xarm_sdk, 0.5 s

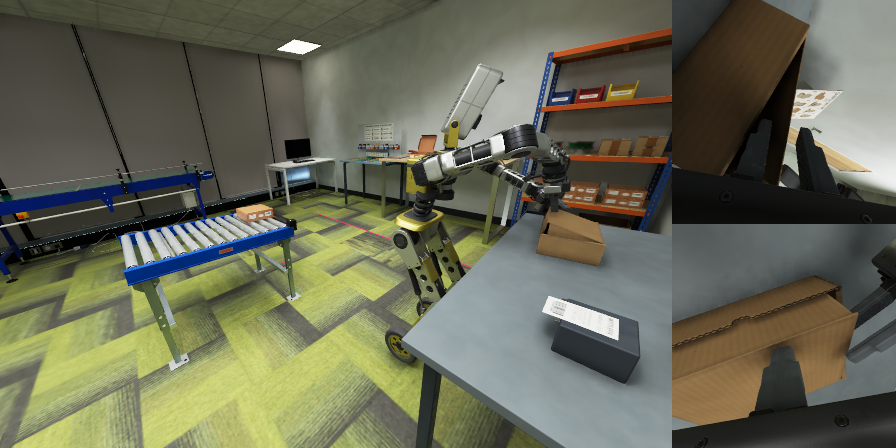R 425 128 942, 19 22 -96, -8 97 21, 0. L 449 215 911, 63 -75 -21, 30 -1 95, 26. Base. Camera 516 -1114 1282, -70 62 -36, 68 73 -6
right.set_servo_cartesian([425.5, 127.6, 941.6, 167.6, 11.8, -177.8])
right.set_gripper_position(0)
left.set_servo_cartesian([448.5, 214.6, 910.7, 102.5, 12.7, 42.8])
left.set_gripper_position(200)
base.move(0.0, 0.0, 0.0)

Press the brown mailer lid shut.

right.set_servo_cartesian([425.2, 127.5, 921.6, 167.7, 11.8, -177.8])
left.set_servo_cartesian([447.7, 263.9, 950.8, 104.4, 15.9, 45.3])
base.move(0.0, 0.2, 0.0)
